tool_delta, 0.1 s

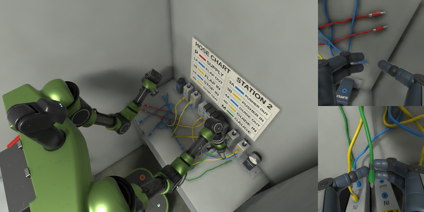R 227 1178 396, 5 100 3, -42 -1 91, 7, tips 0 -12 127, 12 12 130, -12 13 130. L -172 1143 819, 0 100 0, -74 0 67, 24, tips 0 21 130, 12 -20 131, -12 -20 131. Base. Camera 1277, -8 85 52, 100 10 0

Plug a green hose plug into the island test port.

R496529503501506491493t500504498i500497498m500496498 L500500500500500500501t500500500i500500500m500500500 B500500500
